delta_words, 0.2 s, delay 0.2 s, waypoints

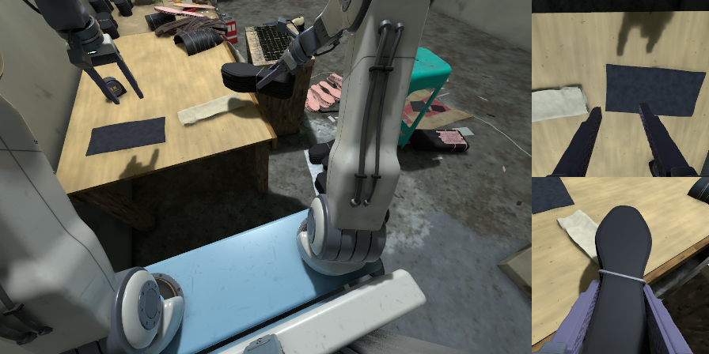R -9 374 626, -69 69 22, 30 0 95, 53. L -372 322 463, -5 99 11, -91 0 -42, 50. Camera 899, 0 84 54, 100 0 0

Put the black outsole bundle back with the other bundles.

R right 155 up 7 near 68 ccw 13 close 9 L right 0 tipaway 0
